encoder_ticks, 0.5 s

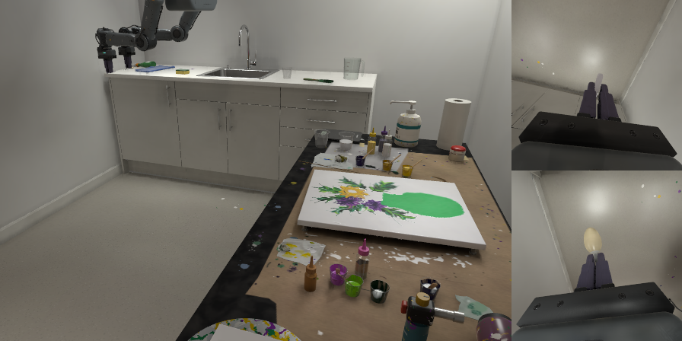R joints 25 -8 -10 69 -25 -96 -60, 550 -81 293, 0 0 -100, -99 -13 0, 7. L joints 19 -7 -1 79 -38 -100 -41, 523 133 294, 0 0 -100, 99 13 0, 10. Torso joints 762. Base. Camera -1155 1995 617, 33 -86 -39, -93 -36 0
2338,1956,1932,2835,1758,954,1370,7,2269,1964,2032,2942,1610,908,1583,10,762,0,0,2048

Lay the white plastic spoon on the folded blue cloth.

2338,1956,1933,2836,1758,953,1370,6,2270,1963,2031,2941,1611,908,1584,8,762,52,-81,2024
